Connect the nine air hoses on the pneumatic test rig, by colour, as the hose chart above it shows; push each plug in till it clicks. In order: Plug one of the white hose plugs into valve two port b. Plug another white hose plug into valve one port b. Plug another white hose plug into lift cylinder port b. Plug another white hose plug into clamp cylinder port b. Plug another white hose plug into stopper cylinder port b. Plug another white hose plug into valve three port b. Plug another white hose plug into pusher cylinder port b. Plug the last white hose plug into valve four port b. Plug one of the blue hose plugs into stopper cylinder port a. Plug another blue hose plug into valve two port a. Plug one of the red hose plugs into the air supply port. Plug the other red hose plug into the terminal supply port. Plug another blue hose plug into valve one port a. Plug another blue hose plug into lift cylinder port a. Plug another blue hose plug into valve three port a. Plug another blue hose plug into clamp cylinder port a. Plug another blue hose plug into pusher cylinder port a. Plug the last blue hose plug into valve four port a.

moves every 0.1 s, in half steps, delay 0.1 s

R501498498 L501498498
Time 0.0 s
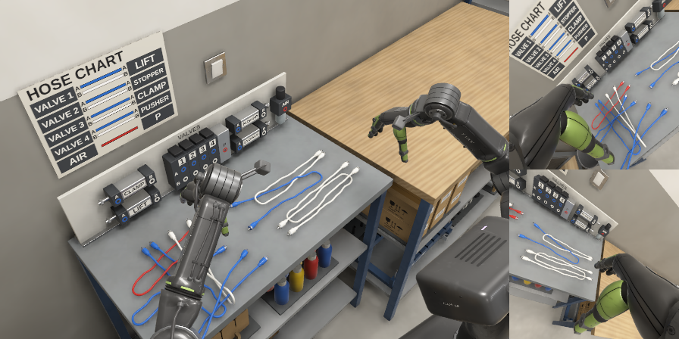C544 R580699475500600500445500584096t515488623i521606624m504606625r487607622l472604602e651700445 L471697416500600500554500416096t515512623i521394624m504394625r487393622l472396602e466682329

R501504498 L501504498
R499518497e499520502 L502518497e499520502
R499534497e500534500 L501534496e500534500
R501544496e500544500 L499544497e500544500
R502542497e500544500 L501542498e499544502
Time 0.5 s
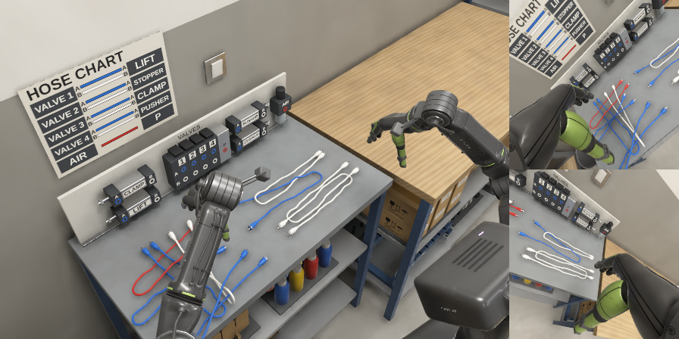C544 R580706475500600500446500584096t515488623i521606624m504606625r487607622l472604602e651706445 L471704416500600500554500416096t515512623i521394624m504394625r487393622l472396602e465688328

R501536498e499538502 L501536498e501538503
R501522498e494530501 L501522498e502532504
Re492518502 L499510497e504520505
R499498497
hold
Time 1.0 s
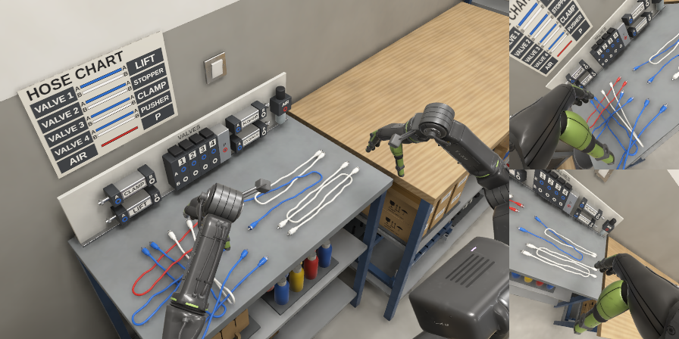C544 R580712475500600500445500584096t515488623i521606624m504606625r487607622l472604602e651713445 L471710416500600500554500416096t515512623i521394624m504394625r487393622l472396602e466695329

hold
L501500498
hold
B504496501
B511490504
B518484506
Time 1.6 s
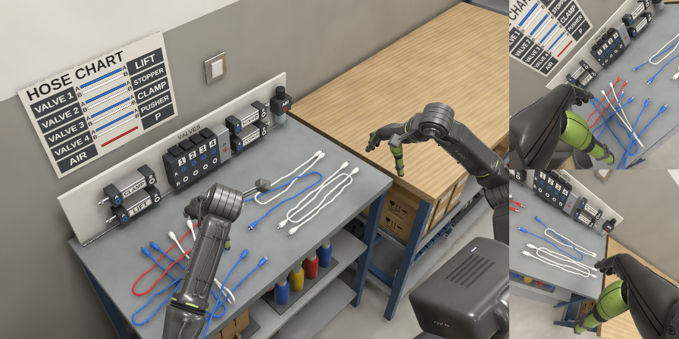C544 R580711475500600500445500584096t515488623i521606624m504606625r487607622l472604602e651713448 L471709416500600500555500416096t515512623i521394624m504394625r487393622l472396602e466695331

B524478508
B530472510
B536467512
B541463514
B545460515
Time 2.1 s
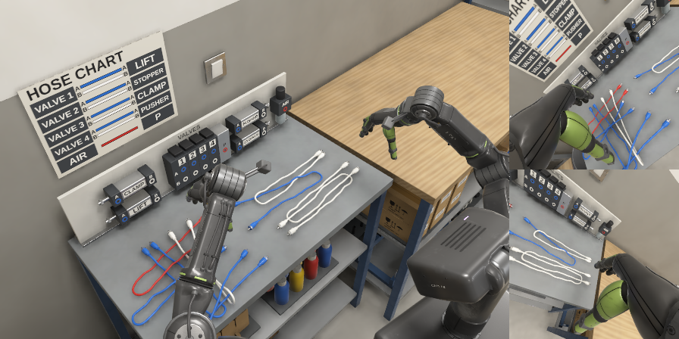C544 R578712497500600500442500582096t515488623i521606624m504606625r487607622l472604602e649713474 L471710434500600500558500418096t515512623i521394624m504394625r487393622l472396602e470695349

B548457516
B550455517
B551454518
B551454517
B549456516
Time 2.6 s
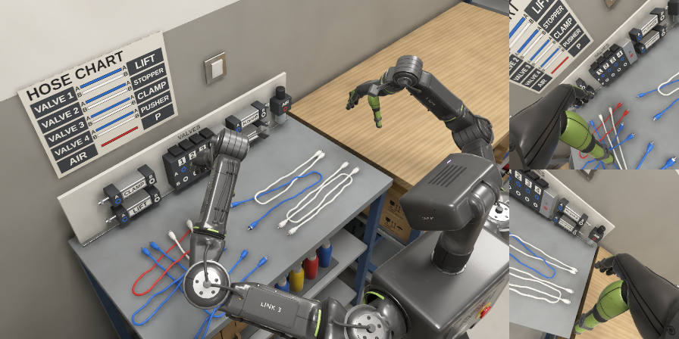C544 R572712532500600500437500578096t515488623i521606624m504606625r487607622l472604602e645713513 L470710462500600500563500422096t515512623i521394624m504394625r487393622l472396602e474695377

B547457516
B544460515
B541463514
B536468512
B531472511
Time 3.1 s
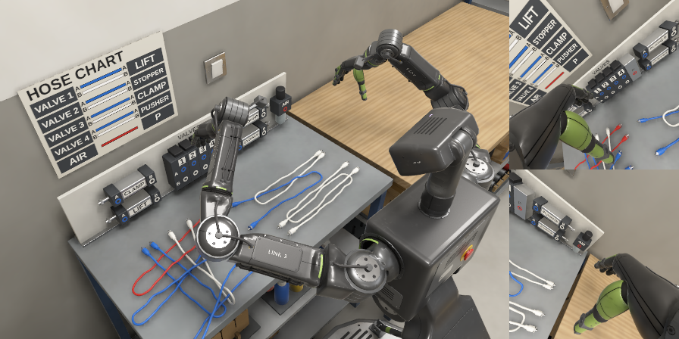C544 R566712563500600500433500574096t515488623i521606624m504606625r487607622l472604602e640713547 L467710488500600500567500426096t515512623i521394624m504394625r487393622l472396602e476695402

B525477509
B518483506
B511490503
hold
hold
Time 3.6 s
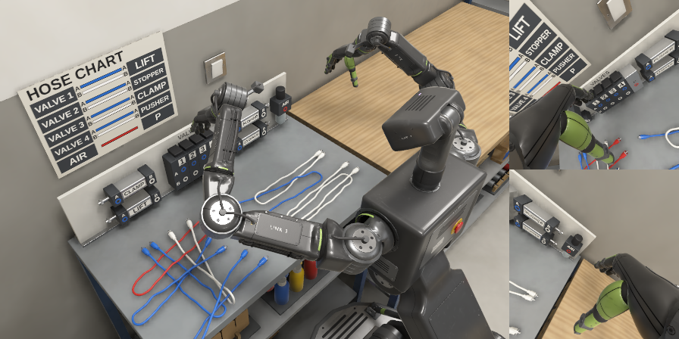C544 R562712577500600499431501572096t515488623i521606624m504606625r487607622l472604602e637713560 L466710499500600500569500428096t515512623i521394624m504394625r487393622l472396602e476695411

hold
hold
hold
hold
hold
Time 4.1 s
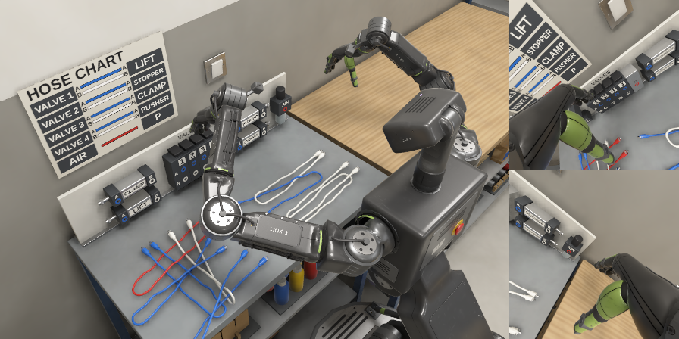C544 R562712576500600500431500572096t515488623i521606624m504606625r487607622l472604602e637713560 L465710498500600500569500427096t515512623i521394624m504394625r487393622l472396602e477695411

hold
hold
hold
hold
Ri499500500m500493500r500499500
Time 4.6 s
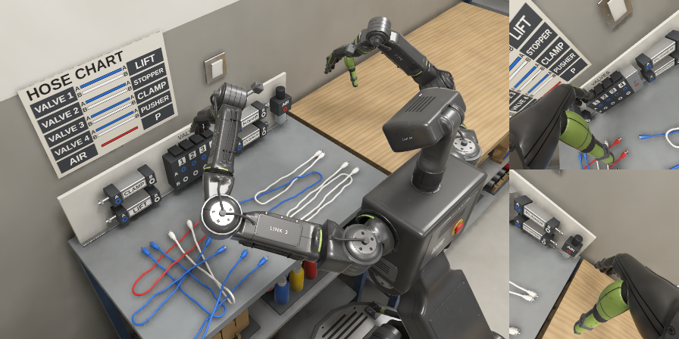C544 R562712576500600500431500572096t515488623i521606624m504606625r487607622l472604602e637713560 L465710498500600500569500428096t515512623i521394624m504394625r487393622l472396602e477695411

Ri497500500m500467494r500480501l501492504
Ri495500500m501444473r501448487l503463506
Ri495500500m502448456r502437457l507439486
Rm501471460r502456447l507445457
Rm501491478r502484459l505472452
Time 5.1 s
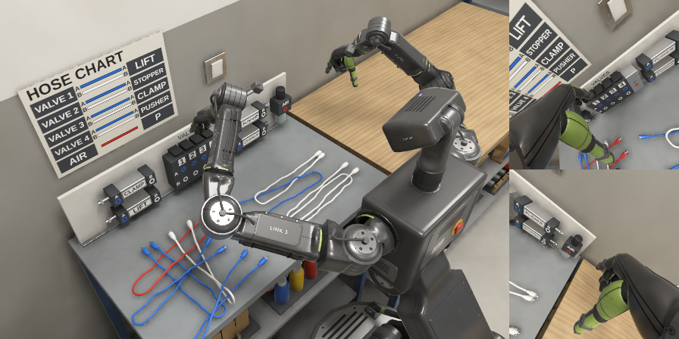C544 R562712576500600500431500572072t515488623i516605624m505545585r489541585l478543590e637713560 L465710498500600500569500427096t515512623i521394624m504394625r487393622l472396602e477695411

Rm501498493r501498486l501496471
Rm501499494r500500498l500501491
Rm500500495r500500498l500500498
Rr500500498l500500498
Rr500500498
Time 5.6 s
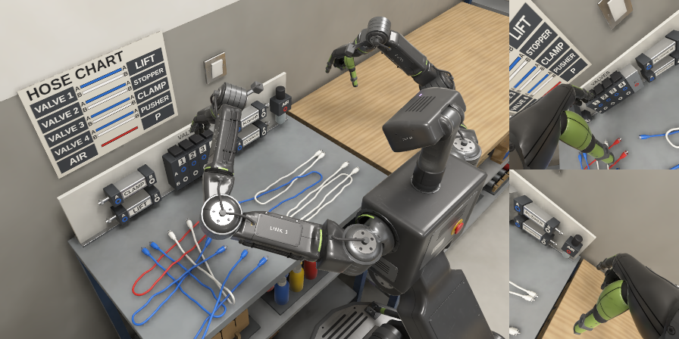C544 R562712576500600500431500572072t515488623i515605624m506544574r490539568l479539560e637713560 L465710498500600500569500427096t515512623i521394624m504394625r487393622l472396602e477695411

Rr500500498
hold
Rr500501499
R499498497499500502500
R497500493496498502500
R495502489494498505500
R492504487491498506500e503502499
R489506480487496508500e510504500
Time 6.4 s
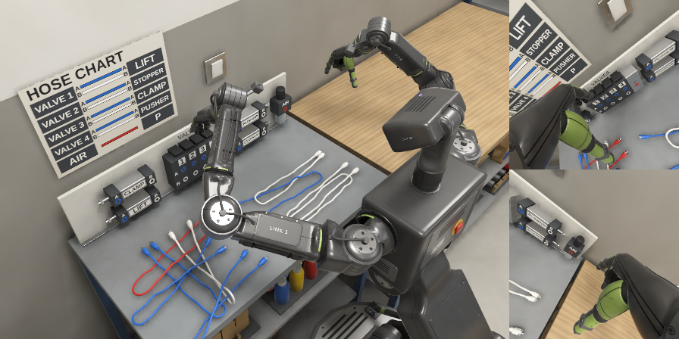C544 R561713575497600496430501572072t515488623i515605624m506544574r490540566l479539559e637713560 L465710498500600500569500428096t515512623i521394624m504394625r487393622l472396602e477695411

R487504477484496513500e513504499
R485504473480496515500e513506499
R484506467475496515500e513510499
R480502462471496517500e510510500
R481500458466496521500e513510499 Le501498498
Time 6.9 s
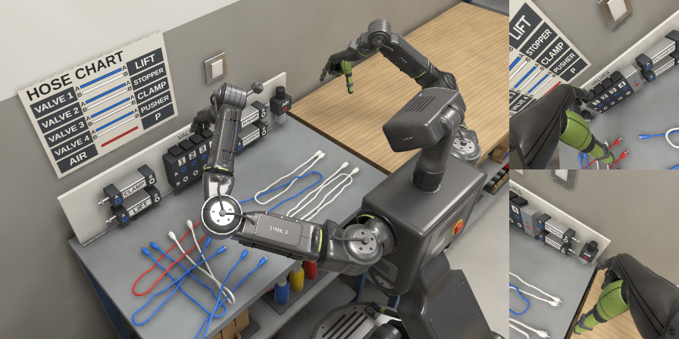C544 R556714567486596477427506568072t515488623i515605624m506544574r490540566l479539559e640715559 L465710498500600500569500427096t515512623i521394624m504394625r487393622l472396602e476694411

R481496453461496522500e517512497
R482488452456498521500e516512499
R483480450453500523500e521508498
R486476449447502524500e522512496
R488464450440502524500e522512496
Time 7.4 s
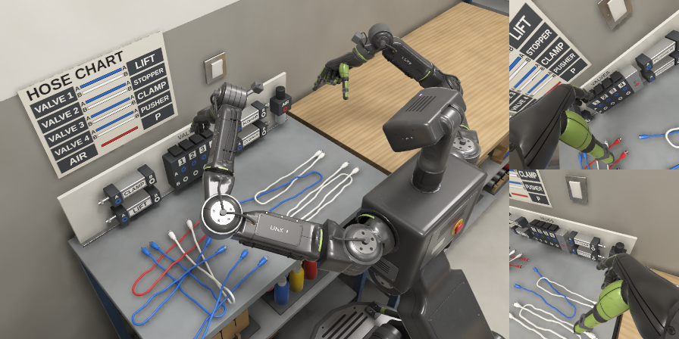C544 R550711553469575442424517562072t515488623i515605624m506544574r490540566l479539559e646718559 L465710498500600500569500427096t515512623i521394624m504394625r487393622l472396602e477694411

R491454453434504522500e525508495
R497446462429506522500e526512494
R499438473425508521500e521512495
R503430485422508519500e527510492
R507426500415510517500e525510493
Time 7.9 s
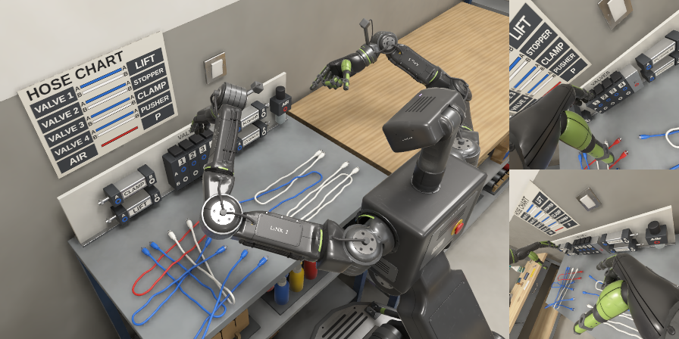C544 R548695542455517412421539548072t515488623i515605624m506544574r490540566l479539559e653720557 L466710498500600500569500427096t515512623i521394624m504394625r487393622l472396602e477694411

R510422517409512515500e531508490
R512426535404512512500e528508490
R517428553403510511500e523508491
R521440565401508510500e527510489
R523448576395506508500e524506490
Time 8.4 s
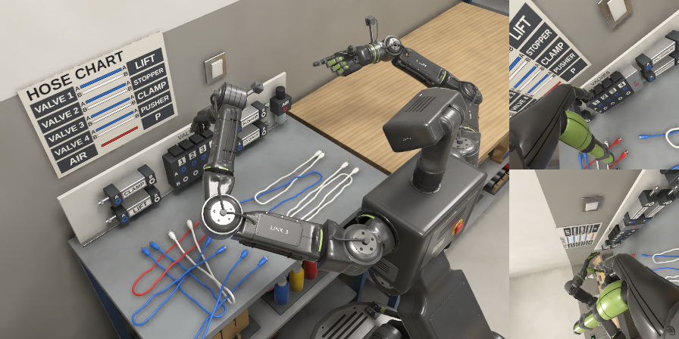C544 R551672552449440439419558511072t515488623i515605624m506544574r490540566l479539559e661722554 L465710498500600500569500427096t515512623i521394624m504394625r487393622l472396602e477694411

R522462581395502505500e521506490
R522476585393500504500e521504490
R520494587393498504500e521502490
R517514585393496504500e518504491
R517532582393494504500e516506491
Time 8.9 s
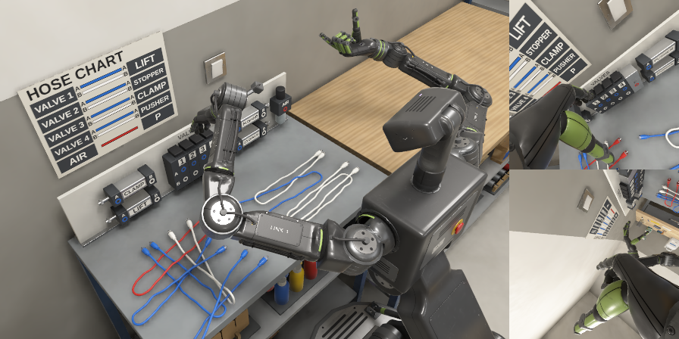C544 R556665579450415519418539459072t515488623i515605624m506544574r490540566l479539559e667723552 L465710498500600500569500428096t515512623i521394624m504394625r487393622l472396602e477694411

R515550578391492503500e516504491
R514566568392492501500e516500491
R511578554392494501500e518500491
R512590542392494501500
R514596529396496499500
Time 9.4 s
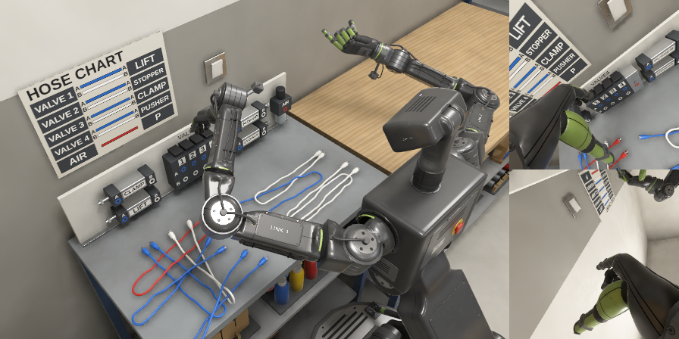C544 R560685601447472580421481441072t515488623i515605624m506544574r490540566l479539559e672723549 L466710498500600500569500428096t515512623i521394624m504394625r487393622l472396602e477694411

R523600523399502496500
R534602518402506494500
R547604513405510490500
R559598506409512488500
R568590496413514489500
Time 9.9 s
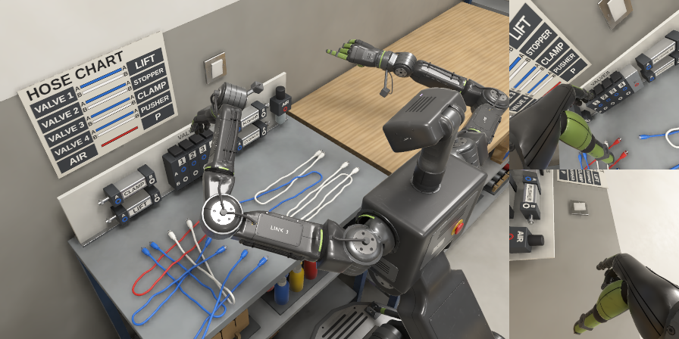C544 R569717607452552571417447482072t515488623i515605624m506544574r490540566l479539559e679720544 L466710498500600500569500427096t515512623i521394624m504394625r487393622l472396602e477694411

R570578483420514489500
R570566473422514490500
R565552462425512492500
R558538455431510494500
R554526450436508495500
